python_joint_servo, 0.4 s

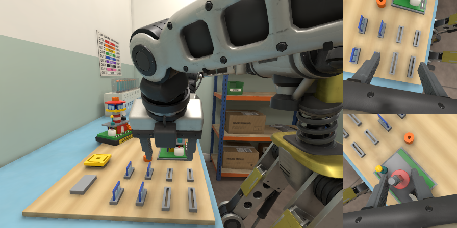R joints 83 39 -93 125 -113 60 29, 381 -18 103, 24 44 -86, 88 -48 0, 42. L joints 100 74 -107 116 -66 63 -55, 379 230 123, 1 -50 -87, -100 -3 0, 72. Torso joints 379. Base. Camera 349 543 274, 8 -97 -22, -100 -8 0
right.servo_j([1.447, 0.682, -1.623, 2.177, -1.969, 1.047, 0.503])
right.gripper.move(0.042)
left.servo_j([1.749, 1.300, -1.874, 2.016, -1.157, 1.104, -0.963])
left.gripper.move(0.072)
torso.move(0.379)
base.move(0.000, 0.000, 0.000)

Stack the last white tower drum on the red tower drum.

right.servo_j([1.479, 0.715, -1.628, 2.203, -1.937, 1.043, 0.495])
left.servo_j([1.746, 1.299, -1.876, 2.017, -1.160, 1.100, -0.963])
torso.move(0.381)
